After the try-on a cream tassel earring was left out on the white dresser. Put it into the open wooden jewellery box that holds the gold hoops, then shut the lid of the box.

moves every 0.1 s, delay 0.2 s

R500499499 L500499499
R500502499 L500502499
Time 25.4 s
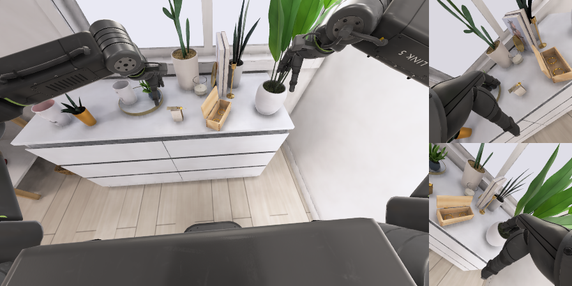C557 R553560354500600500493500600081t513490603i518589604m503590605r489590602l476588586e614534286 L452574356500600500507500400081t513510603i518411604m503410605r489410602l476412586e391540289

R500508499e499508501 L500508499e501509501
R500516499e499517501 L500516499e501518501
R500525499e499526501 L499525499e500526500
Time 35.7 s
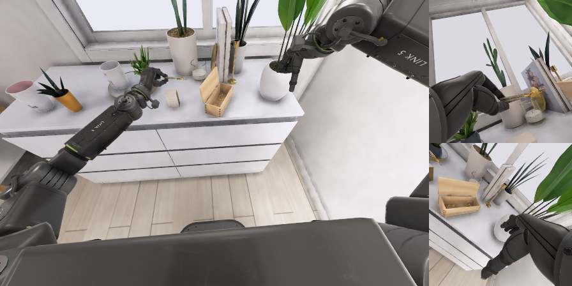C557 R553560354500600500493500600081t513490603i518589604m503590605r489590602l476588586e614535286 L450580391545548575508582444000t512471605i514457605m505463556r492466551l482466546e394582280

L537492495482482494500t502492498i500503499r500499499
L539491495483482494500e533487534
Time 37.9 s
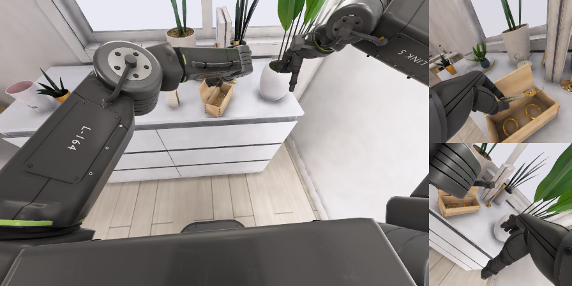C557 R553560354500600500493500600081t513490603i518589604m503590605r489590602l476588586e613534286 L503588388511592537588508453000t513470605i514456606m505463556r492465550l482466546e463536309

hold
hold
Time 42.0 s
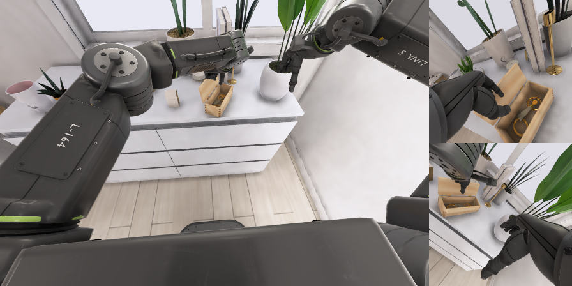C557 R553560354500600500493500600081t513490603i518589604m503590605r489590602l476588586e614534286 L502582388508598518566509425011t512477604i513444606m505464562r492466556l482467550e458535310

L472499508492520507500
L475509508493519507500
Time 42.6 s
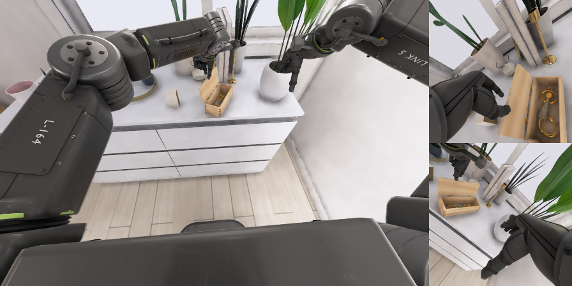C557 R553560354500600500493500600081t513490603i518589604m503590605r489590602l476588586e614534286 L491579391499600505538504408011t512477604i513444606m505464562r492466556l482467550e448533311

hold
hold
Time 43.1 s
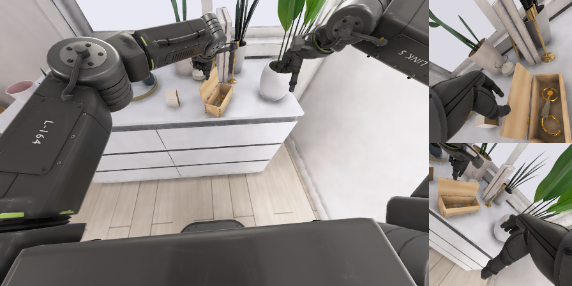C557 R553560354500600500493500600081t513490603i518589604m503590605r489590602l476588586e614534286 L490579392499600504536504407011t512477604i513444606m505464562r492466556l482467550e448533311

L499512498t500512500i500489500e503504501
L499513498
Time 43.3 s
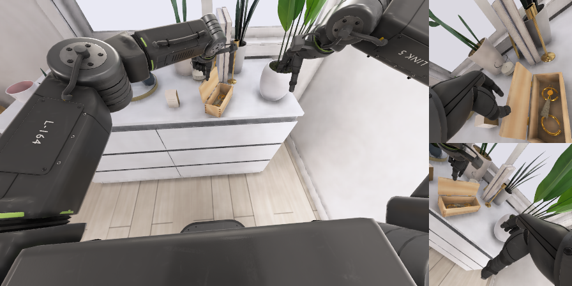C557 R553560354500600500493500600081t513490603i518589604m503590605r489590602l476588586e614534286 L490580392499600504536504407015t512480604i513441606m505464562r492466556l482467550e447534311

L500513498
L504509496503500501500i500499500
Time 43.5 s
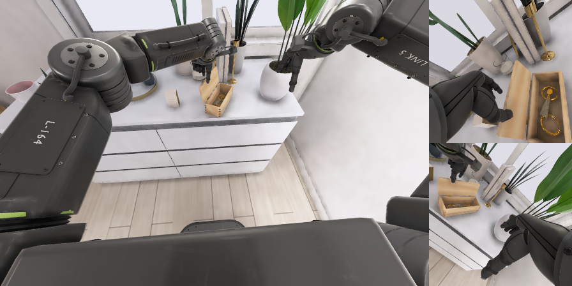C557 R553560354500600500493500600081t513490603i518589604m503590605r489590602l476588586e614534286 L490582392499600504536504407028t512488605i513433606m505464562r492466556l482467550e448534311

L509505494507500503500
L513502491511500504500
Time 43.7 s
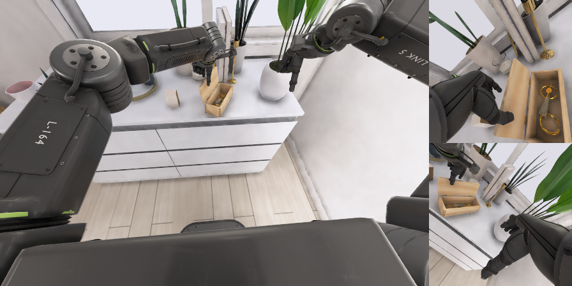C557 R553560354500600500493500600081t513490603i518589604m503590605r489590602l476588586e614534286 L490584392499600504536504407032t512491604i513431606m505464562r492466556l482467550e447535311

L516502489514500505500
L518505487516500506500
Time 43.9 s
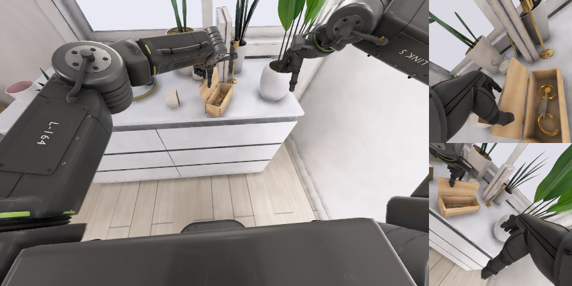C557 R553560354500600500493500600081t513490603i518589604m503590605r489590602l476588586e614534286 L491585391497600506536507407032t512492604i513430606m505464562r492466556l482467550e448535311

L520508487518500507500e510508501
L520511487519500507500e511516502
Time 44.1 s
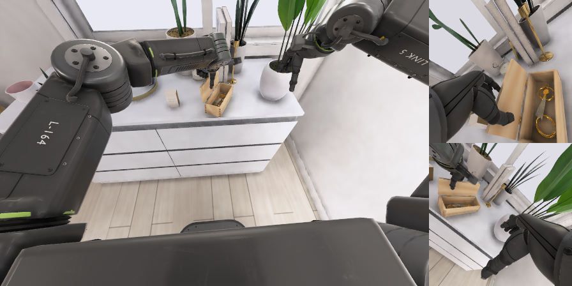C557 R553560354500600500493500600081t513490603i518589604m503590605r489590602l476588586e614534286 L494585390495599513536514408033t512492604i513430606m505464562r492466556l482467550e448534311

L519513487520500507500e510523502
L516515488519500507500
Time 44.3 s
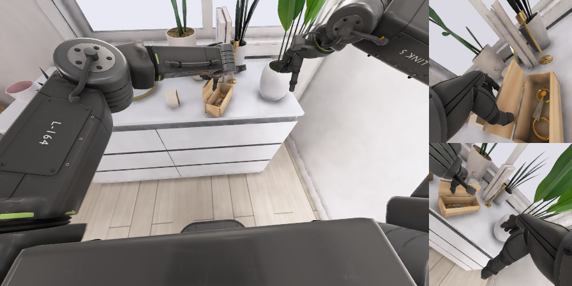C557 R553560354500600500493500600081t513490603i518589604m503590605r489590602l476588586e614534286 L497587389491597523535524409033t512492604i513430606m505464562r492466556l482467550e449534311

L514515489517500506500e517514500
L512515491512500504500e519508499
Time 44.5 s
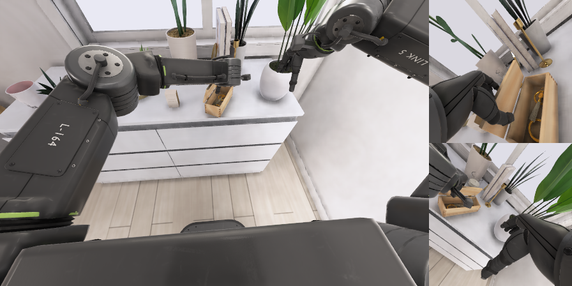C557 R553560354500600500493500600081t513490603i518589604m503590605r489590602l476588586e614534286 L500589387487594533534535413033t512492604i513430606m505464562r492466556l482467550e451537312

L511514492e518507499
L510512493e514504498
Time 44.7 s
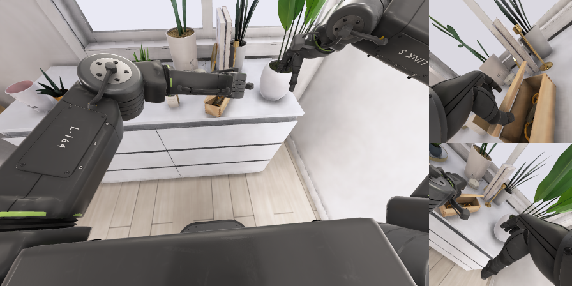C557 R553560354500600500493500600081t513490603i518589604m503590605r489590602l476588586e614534286 L502591386484589542532545417033t512492604i513430606m505464562r492466556l482467550e453540312

L509509494
L508507495
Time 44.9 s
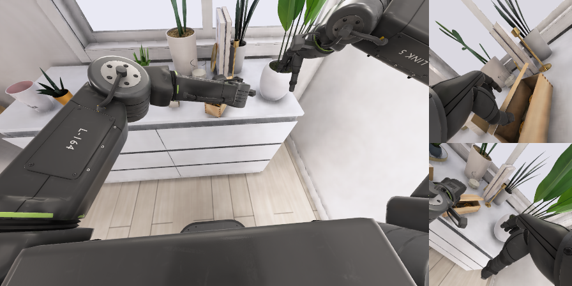C557 R553560354500600500493500600081t513490603i518589604m503590605r489590602l476588586e614534286 L504593385482587546531550419033t512492604i513430606m505464562r492466556l482467550e455541312

L506505496
L505503496
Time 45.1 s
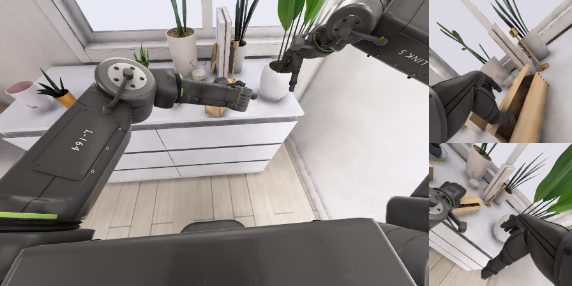C557 R553560354500600500493500600081t513490603i518589604m503590605r489590602l476588586e614534286 L506595384482586547531550419033t512492604i513430606m505464562r492466556l482467550e457542311

L504502497
L504501497
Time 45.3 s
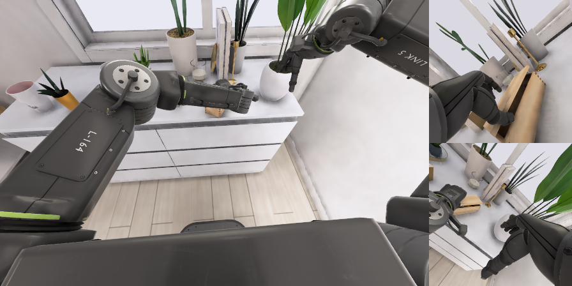C557 R553560354500600500493500600081t513490603i518589604m503590605r489590602l476588586e614534286 L507597383482586547531550419033t512492604i513430606m505464562r492466556l482467550e459543311

L504500497e507498498
hold
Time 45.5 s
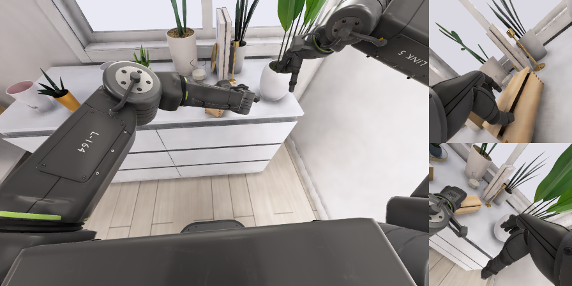C557 R553560354500600500493500600081t513490603i518589604m503590605r489590602l476588586e614534286 L508597383482586547531550419033t512492604i513430606m505464562r492466556l482467550e459543311

hold
hold
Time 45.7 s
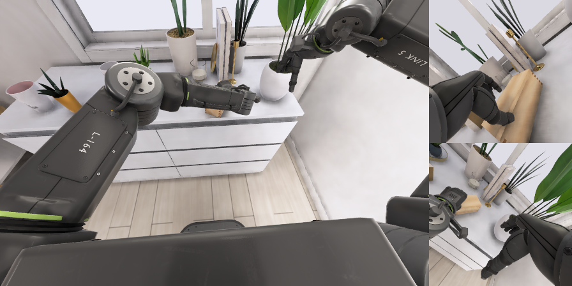C557 R553560354500600500493500600081t513490603i518589604m503590605r489590602l476588586e614534286 L509597383482587547531550419033t512492604i513430606m505464562r492466556l482467550e460543311

hold
hold
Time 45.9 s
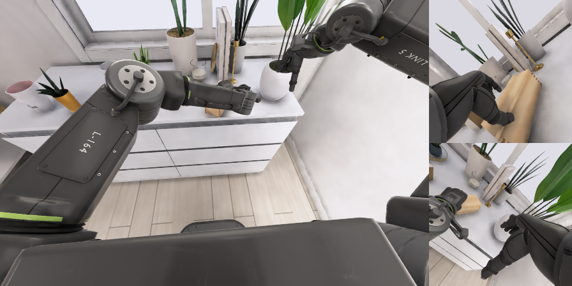C557 R553559354500600500493500600081t513490603i518589604m503590605r489590602l476588586e613534286 L509597383482587547531550419033t512492604i513430606m505464562r492466556l482467550e461542311

L503489496499500500500t500501500i500498500
L505479494497500499500e504483498
L505465492493500497500e498473497
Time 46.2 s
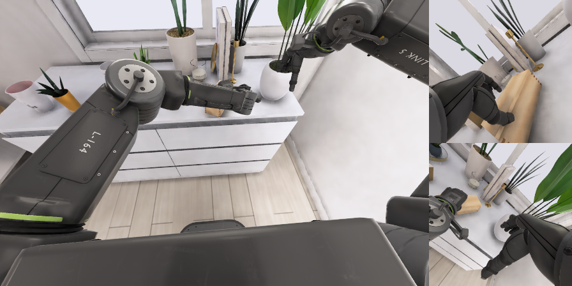C557 R553559354500600500493500600081t513490603i518589604m503590605r489590602l476588586e613534286 L509597383482587547531550419033t512492604i513430606m505464562r492466556l482467550e461542311

L501456491488500495500e491468497
L495448492484500494500e482468497
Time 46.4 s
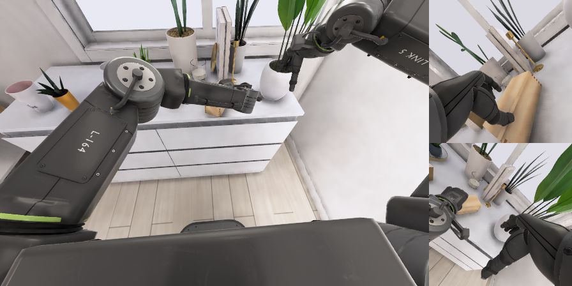C557 R553559354500600500493500600081t513490603i518589604m503590605r489590602l476588586e614534286 L510595382482587546531549419034t512493604i513429606m505464562r492466556l482467550e461540310

L490445493482501493500e479469497
L487449496482501493500e481472496
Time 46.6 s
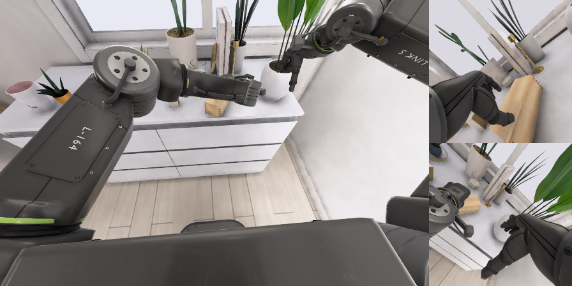C557 R553560354500600500493500600081t513490603i518589604m503590605r489590602l476588586e613534286 L511589381484590541533544416034t512493604i513428606m505464562r492466556l482467550e460535310

L487457497484500493500
L491471498489500495500
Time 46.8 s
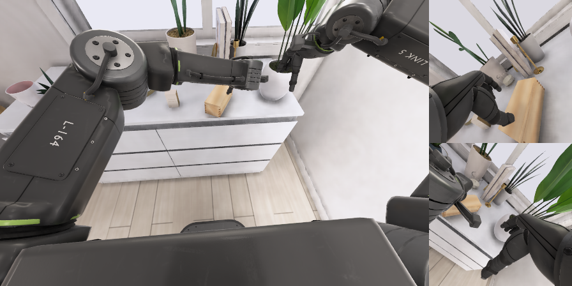C557 R553560354500600500493500600081t513490603i518589604m503590605r489590602l476588586e613534286 L510580379487594532534535413035t512493604i513428606m505464562r492466556l482467550e457530310

hold
hold
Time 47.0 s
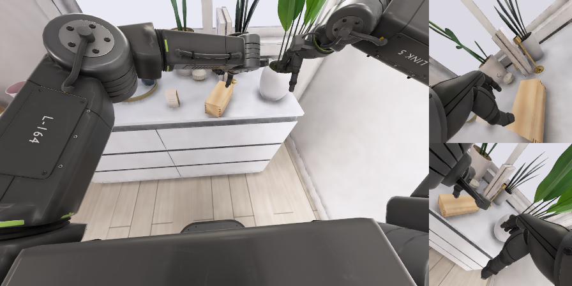C557 R553560354500600500493500600081t513490603i518589604m503590605r489590602l476588586e614534286 L508573379491597523535525410035t512493604i513428606m505464562r492466556l482467550e454526309

L499497499499500500500
hold
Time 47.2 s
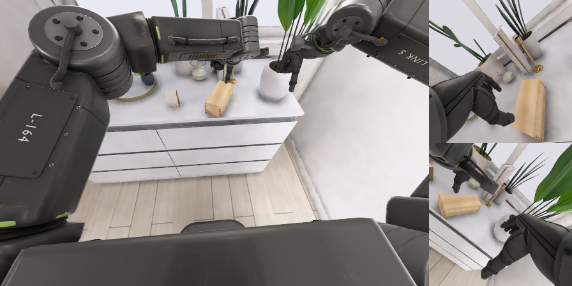C557 R553560354500600500493500600081t513490603i518589604m503590605r489590602l476588586e614534286 L507570378493598519535520409035t512493604i513428606m505464562r492466556l482467550e453524309

hold
hold
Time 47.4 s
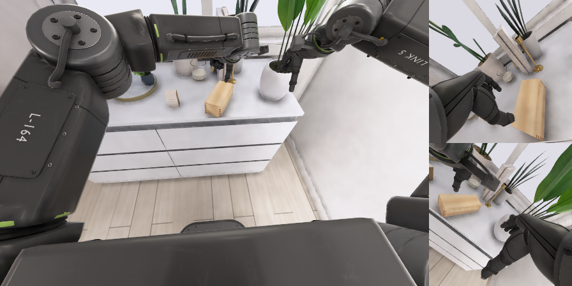C557 R553560354500600500493500600081t513490603i518589604m503590605r489590602l476588586e614534286 L507569378493598518535519408035t512493604i513428606m505464562r492466556l482467550e453524309

hold
hold
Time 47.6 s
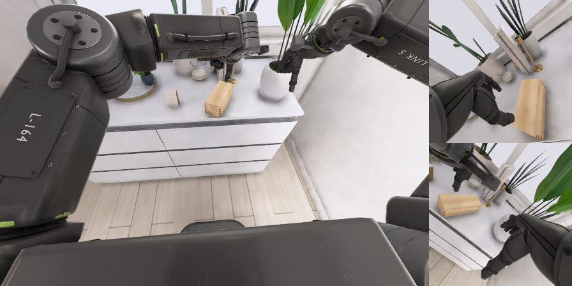C557 R553560354500600500493500600081t513490603i518589604m503590605r489590602l476588586e614534286 L507569378493598518535519408035t512493604i513428606m505464562r492466556l482467550e453524309

hold
hold
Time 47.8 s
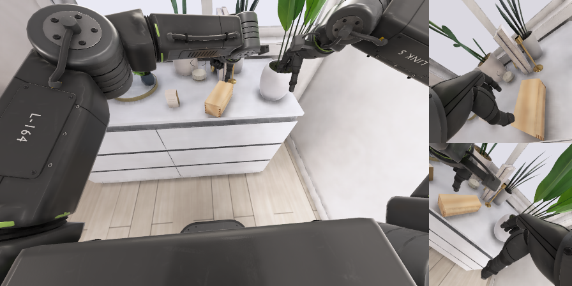C557 R553560354500600500493500600081t513490603i518589604m503590605r489590602l476588586e614534286 L507569378493598518535519408035t512493604i513428606m505464562r492466556l482467550e453524309

hold
hold
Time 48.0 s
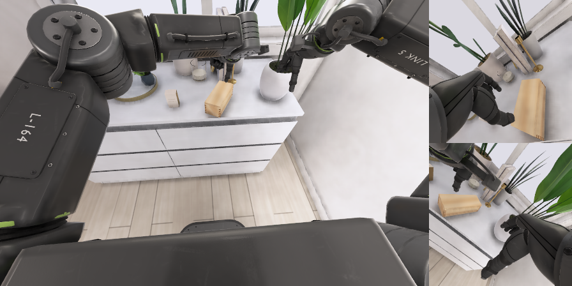C557 R553560354500600500493500600081t513490603i518589604m503590605r489590602l476588586e614534286 L507569378493598518535519408035t512493604i513428606m505464562r492466556l482467550e453524309

hold
hold
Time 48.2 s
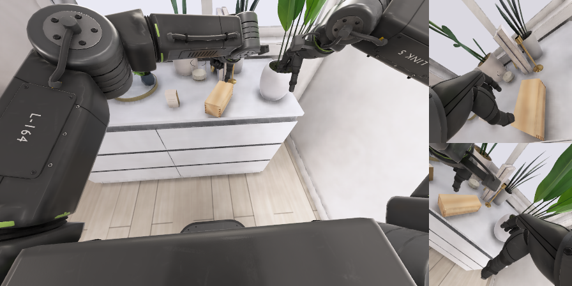C557 R553560354500600500493500600081t513490603i518589604m503590605r489590602l476588586e614534286 L507569378493598518535519408035t512493604i513428606m505464562r492466556l482467550e453524309

done
